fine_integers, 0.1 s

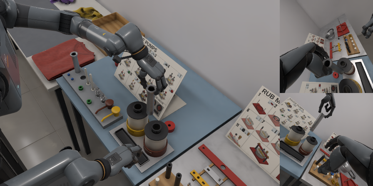R 410 -336 1113, 35 13 -93, 87 31 37, 70, tips 17 3 124, 27 90 125, 6 90 125, -13 40 67. L 578 -134 1222, -1 0 -100, -64 77 1, 33, tips 17 -21 123, 26 -71 125, 6 -70 124, -14 -43 56. Base. Camera 295 -784 1967, 23 63 -74, 94 -35 0
41031,-33616,111261,16636,23569,4580,7049,1695,292,12376,2749,8984,12481,560,8998,12464,-1312,4039,6663,57829,-13386,122238,10707,-29464,-109,3291,1710,-2140,12326,2573,-7115,12466,560,-7047,12431,-1356,-4281,5634,0,0,0

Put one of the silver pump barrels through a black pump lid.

41006,-33610,111271,16632,23573,4590,7023,1717,346,12367,2709,9005,12479,560,8992,12462,-1328,4034,6588,58499,-16268,121712,10655,-29475,-7,1821,1917,-4635,11633,2476,-5743,12131,560,-5821,11996,-1347,-4289,5636,5,1,2
